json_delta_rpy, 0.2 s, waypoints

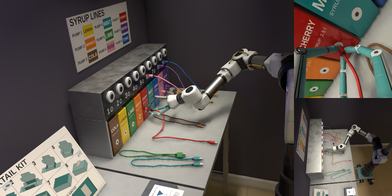R 767 -252 937, 90 -2 -43, -43 1 -90, 11, tips 0 -17 197, 8 5 198, -8 5 197. Base. Camera 128 1101 1681, 40 -82 -41, -91 -39 -10

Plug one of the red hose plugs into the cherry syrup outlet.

{"arm": {"position": {"x": 8.9, "y": -0.5, "z": 0.0}, "rotation": {"roll": 0.2, "pitch": 0.1, "yaw": 0.0}, "grip": 0.27, "thumb": {"thumb_x": 0.0, "thumb_y": 29.0, "thumb_z": -11.0}, "index": {"index_x": -43.0, "index_y": -24.0, "index_z": -28.0}, "middle": {"middle_x": 42.0, "middle_y": -23.0, "middle_z": -27.0}}, "base": {"forward": 0.1, "left": 0.6, "turn_left": 0.0}}
